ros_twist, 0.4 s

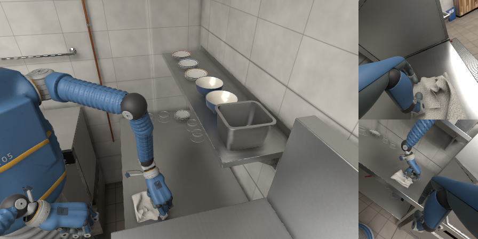R 392 45 1055, 0 0 -100, 64 76 0, 13, tips 29 48 176, 31 103 179, 11 70 119, -19 65 107. L 545 392 854, 3 -1 -100, -92 40 -3, 21, tips 29 -42 176, 31 -108 179, 11 -70 120, -18 -65 106. Camera 1019 -175 2003, -42 70 -58, 86 52 0

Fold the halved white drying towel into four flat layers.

right_twist: {linear: {x: 0.000, y: 0.000, z: 0.000}, angular: {x: 0.00, y: 0.00, z: 0.00}}
right_gripper: {position: 0.013}
right_thumb: {thumb_x: 0.000, thumb_y: 0.000, thumb_z: 0.000}
right_index: {index_x: 0.000, index_y: 0.000, index_z: 0.000}
right_middle: {middle_x: 0.000, middle_y: 0.000, middle_z: 0.000}
right_ring: {ring_x: 0.000, ring_y: 0.000, ring_z: 0.000}
left_twist: {linear: {x: -0.009, y: 0.007, z: 0.024}, angular: {x: 0.02, y: 0.07, z: -0.02}}
left_gripper: {position: 0.012}
left_thumb: {thumb_x: -0.002, thumb_y: -0.018, thumb_z: -0.003}
left_index: {index_x: 0.003, index_y: 0.018, index_z: 0.000}
left_middle: {middle_x: 0.000, middle_y: 0.000, middle_z: 0.000}
left_ring: {ring_x: 0.000, ring_y: 0.000, ring_z: 0.000}
